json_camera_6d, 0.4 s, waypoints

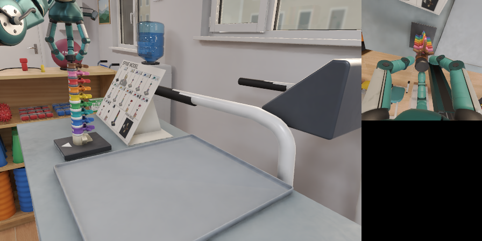R -336 -200 755, -4 95 31, 32 30 -90, 38, tips 0 -27 152, 24 14 153, -24 14 153. Base. Camera 1231, 4 -95 -31
{"arm": {"position": [-0.336, -0.200, 0.755], "rotation": [0.946, -0.065, 0.318, 0.322, 0.305, -0.896], "gripper": 0.038, "thumb": [0.000, -0.027, 0.152], "index": [0.024, 0.014, 0.153], "middle": [-0.024, 0.014, 0.153]}, "base": [0.000, 0.000, 0.000]}

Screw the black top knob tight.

{"arm": {"position": [-0.336, -0.200, 0.755], "rotation": [0.679, -0.205, 0.705, 0.733, 0.238, -0.637], "gripper": 0.038, "thumb": [0.000, -0.027, 0.152], "index": [0.023, 0.013, 0.153], "middle": [-0.024, 0.014, 0.153]}, "base": [0.000, 0.000, 0.000]}
